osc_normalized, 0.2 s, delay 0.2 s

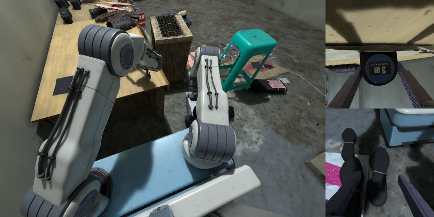R 551 -378 189, -70 18 -69, 25 97 0, 80. L 860 -41 463, 80 44 -41, -48 88 0, 71. Camera 225 -24 899, 50 -18 -84, -34 -94 0

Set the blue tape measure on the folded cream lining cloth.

[0.000, 0.000, 0.000, 0.000, 0.000, 0.000, -1.00, 0.001, -0.001, -0.002, 0.000, 0.000, 0.000, -1.00]
